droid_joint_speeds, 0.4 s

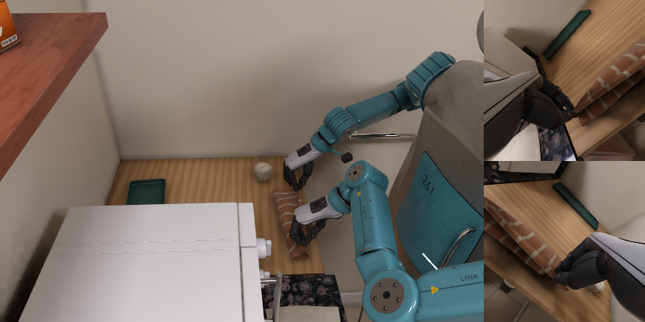R joints -44 49 17 139 25 -58 35, 277 -359 970, -1 0 -100, 100 -5 -1, 0, tips 15 39 125, 21 49 125, 5 47 125. L joints 49 -13 -92 94 10 -103 90, 302 -154 978, 0 1 -100, -99 11 0, 0, tips 15 -44 122, 22 -55 124, 4 -53 123. Torso joints 441. Base. Camera 542 472 1704, -10 -79 -60, -99 13 0

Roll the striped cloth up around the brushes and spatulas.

[-0.14, -0.09, 0.04, 0.03, -0.07, 0.10, -0.04, 1.00, 0.000, 0.000, 0.000, 0.000, 0.000, 0.000, 0.000, 0.000, 0.000, -0.06, 0.01, -0.03, -0.01, -0.03, 0.02, 0.05, 1.00, 0.000, 0.000, 0.000, 0.000, 0.000, 0.000, 0.000, 0.000, 0.000, 0.000, 0.000, 0.000, 0.000]
